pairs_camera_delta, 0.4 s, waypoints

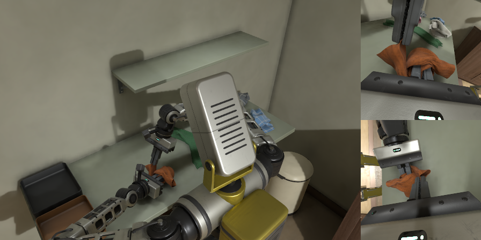R -103 163 1156, -30 88 36, -79 -44 42, 2. L -65 221 1180, 58 -24 78, 79 36 -49, 4. Base. Camera 917, 0 -80 -60

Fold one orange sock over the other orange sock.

R: position x=+2 y=-7 z=-7 rotation rx=+0.8 ry=-0.5 rz=+0.8 grip=+1 | L: position x=+0 y=+0 z=+0 rotation rx=+0.0 ry=+0.1 rz=+0.0 grip=-4
